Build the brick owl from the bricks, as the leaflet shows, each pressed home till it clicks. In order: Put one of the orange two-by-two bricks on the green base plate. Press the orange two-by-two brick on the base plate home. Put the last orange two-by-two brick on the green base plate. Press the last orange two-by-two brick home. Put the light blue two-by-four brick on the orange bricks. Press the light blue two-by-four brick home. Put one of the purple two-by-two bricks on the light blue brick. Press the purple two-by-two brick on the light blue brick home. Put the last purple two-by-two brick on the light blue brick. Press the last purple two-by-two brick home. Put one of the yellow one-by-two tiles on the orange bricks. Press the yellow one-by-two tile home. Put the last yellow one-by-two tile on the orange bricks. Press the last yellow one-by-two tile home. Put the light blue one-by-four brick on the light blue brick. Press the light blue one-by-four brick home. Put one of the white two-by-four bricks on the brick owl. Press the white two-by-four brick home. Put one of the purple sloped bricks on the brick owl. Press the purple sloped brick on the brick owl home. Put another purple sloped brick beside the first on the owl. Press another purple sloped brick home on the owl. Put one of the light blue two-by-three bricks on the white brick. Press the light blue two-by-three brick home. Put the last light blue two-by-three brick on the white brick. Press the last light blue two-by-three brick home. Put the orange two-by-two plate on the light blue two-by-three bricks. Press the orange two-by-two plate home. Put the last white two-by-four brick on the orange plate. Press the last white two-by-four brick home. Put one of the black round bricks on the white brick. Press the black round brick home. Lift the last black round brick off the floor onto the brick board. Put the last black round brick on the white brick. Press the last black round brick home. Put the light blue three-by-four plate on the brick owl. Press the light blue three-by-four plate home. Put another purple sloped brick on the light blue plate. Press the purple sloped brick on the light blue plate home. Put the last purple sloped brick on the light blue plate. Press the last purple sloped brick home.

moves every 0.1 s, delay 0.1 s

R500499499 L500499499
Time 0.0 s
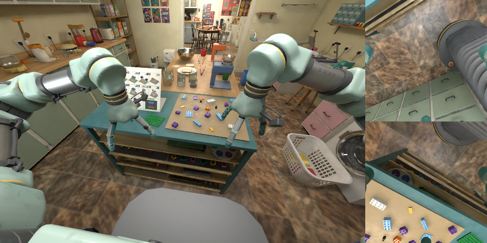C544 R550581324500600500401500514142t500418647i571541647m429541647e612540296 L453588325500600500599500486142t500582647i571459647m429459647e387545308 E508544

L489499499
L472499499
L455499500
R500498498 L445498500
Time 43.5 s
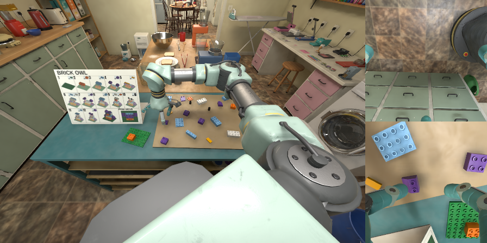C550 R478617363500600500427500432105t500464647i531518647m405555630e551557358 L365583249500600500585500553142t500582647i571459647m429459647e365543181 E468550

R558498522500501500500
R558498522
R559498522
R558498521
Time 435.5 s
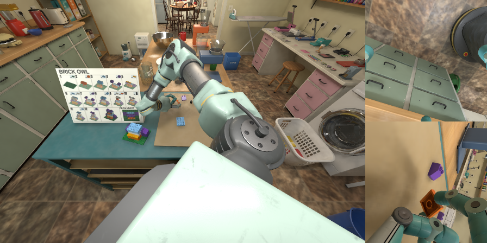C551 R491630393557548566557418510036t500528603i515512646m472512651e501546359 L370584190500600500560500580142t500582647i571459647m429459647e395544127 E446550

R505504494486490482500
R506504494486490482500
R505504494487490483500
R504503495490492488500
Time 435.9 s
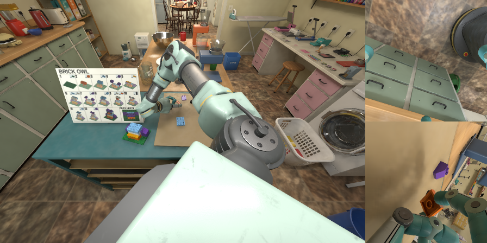C551 R492631392559547565538412529036t500528603i515512646m472512651e500547359 L370583190500600500560500580142t500582647i571459647m429459647e395544127 E446550

hold
hold
hold
hold
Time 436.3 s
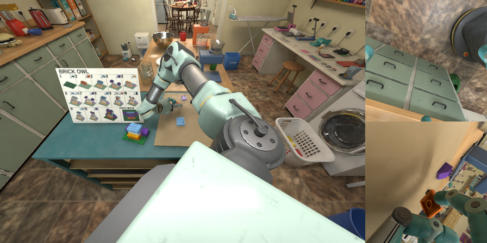C551 R493632391559547565532412535036t500528603i515512646m472512651e500547358 L370583190500600500560500580142t500582647i571459647m429459647e395544127 E446550

hold
R501503500
R501507500
R501509500
R501509500
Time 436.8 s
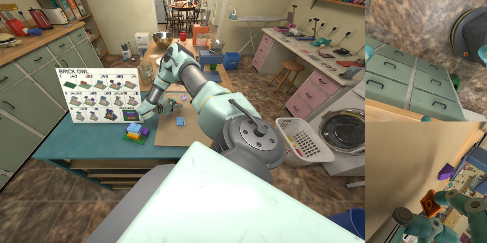C551 R493634391559547565532412535036t500528603i515512646m472512651e499549358 L370583190500600500560500580142t500582647i571459647m429459647e394544127 E446550

R501507500
R501506500
hold
hold
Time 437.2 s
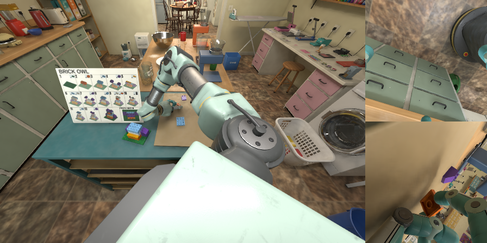C551 R493636391559547565532412535036t500528603i515512646m472512651e499551358 L370583190500600500560500580142t500582647i571459647m429459647e395544127 E446550

hold
hold
Ri507504499m489506500
Ri506504499m490506500
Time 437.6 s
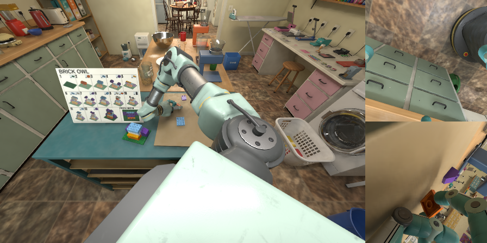C551 R493636391559547565532412535038t500528603i516513646m471513651e499551358 L370583190500600500560500580142t500582647i571459647m429459647e395544127 E446550

Ri507503499m489506500
Ri509504500
Ri512504501m500502498
Rm501502498
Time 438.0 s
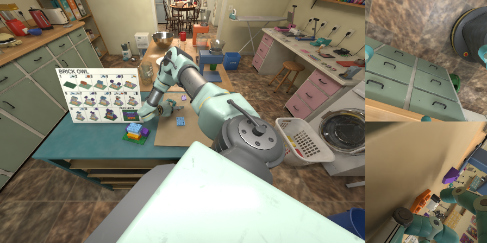C551 R493636391559547565532412535053t500528603i527518645m461519650e499551358 L370583190500600500560500580142t500582647i571459647m429459647e395544127 E446550

Ri506501501m501502498
Rm501501498
hold
Rm501500499
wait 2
R501492500
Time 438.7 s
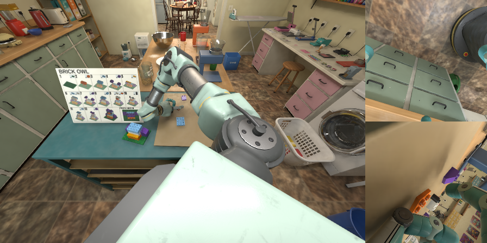C551 R493636391559547565532412535055t500528603i532519646m464520647e499551358 L370583190500600500560500580142t500582647i571459647m429459647e395544127 E446550

R502485499e505491502
R502477499496500503500
R502473499492500507500
R502473498488500510500
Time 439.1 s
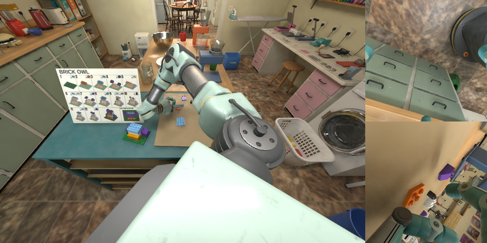C551 R493631391558550564534414537055t500528603i532519646m464520647e503547359 L370584190500600500560500580142t500582647i571459647m429459647e395544127 E446550

R502475498487500512500
R501482498490500510500
hold
hold
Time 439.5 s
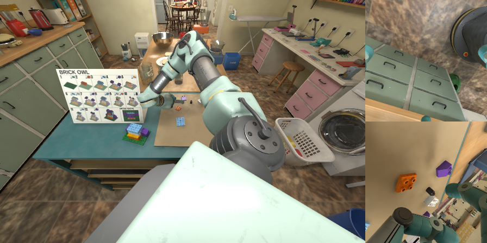C550 R489627395550563559542423548055t500528603i532519646m464520647e510541367 L372585192500600500557500582142t500582647i571459647m429459647e398546130 E446550

hold
hold
hold
R502492499495500504500t500489517i493496500m511494499
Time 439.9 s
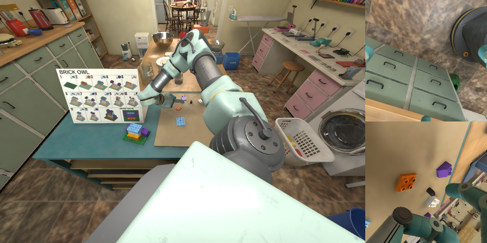C550 R489627395550564558542423548055t500528603i532519646m464520647e511541367 L372585192500600500558500582142t500582647i571459647m429459647e398546130 E446550

R503487499490500509500t500455540i495497500m509496499
R504486499487502513500t500449538
R505490500486504515500t500460521m502499500
R506495501487507515500t500479506
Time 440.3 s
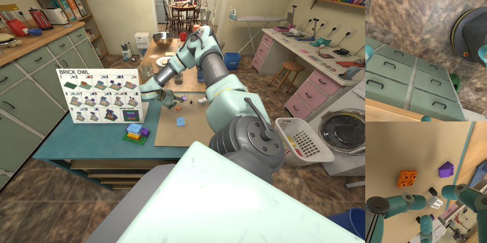C550 R489624395543575550551434556040t500479644i527516646m473516646e522539369 L372585192500600500558500582142t500582647i571459647m429459647e398546130 E446550

R506499502487508516500t500491502
R506501503488509516500
R506502503488509516500t500497501
R506502503488509516500
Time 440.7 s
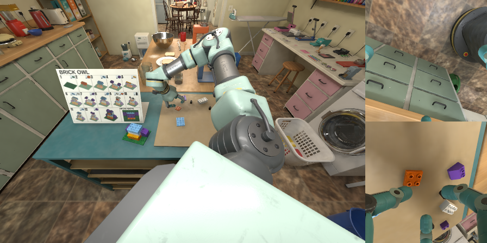C550 R490625395533588535565452559046t500470646i527516646m473516647e534541369 L371585192500600500558500582142t500582647i571459647m429459647e398546130 E446550

R507503503488508516500
R507503503488508516500
R507503503488508516500
R507502503488509516500
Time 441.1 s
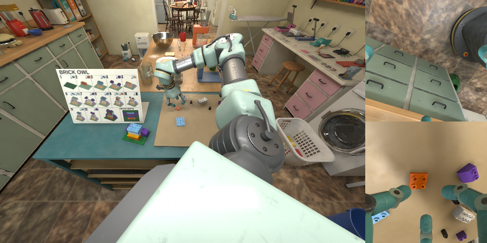C550 R492626396520596520577472557047t500469647i527516646m473516647e544544368 L372585192500600500558500582142t500582647i571459647m429459647e398546130 E446550

R507502502487509515500
R507503502487509515500
R507503502488508515500
R505502502492506511500
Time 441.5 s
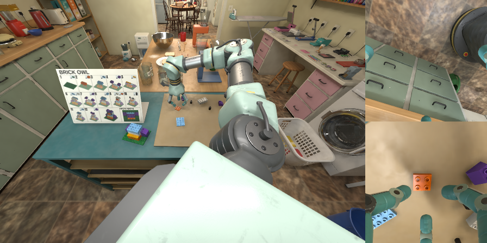C550 R493628396506600504585493552047t500469647i527516646m473516647e552547367 L371585192500600500558500582142t500582647i571459647m429459647e398546130 E446550

hold
hold
hold
hold
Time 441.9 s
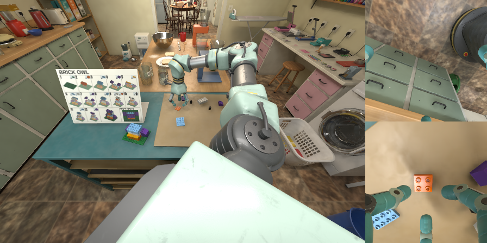C550 R493628396500600500587500550047t500469647i527516646m473516647e554548366 L371585192500600500558500582142t500582647i571459647m429459647e398546130 E446550

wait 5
R500498498
hold
hold
hold
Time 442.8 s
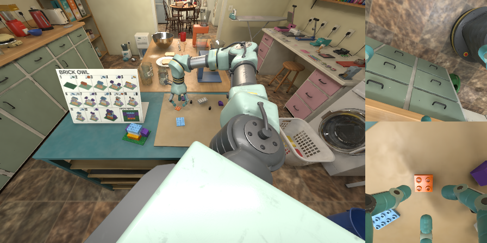C550 R493628396500600501587499550047t500469647i527516646m473516647e554548366 L371585192500600500558500582142t500582647i571459647m429459647e398546130 E446550

Rt500501500m508495500
hold
Rm511494497
Rm512493496
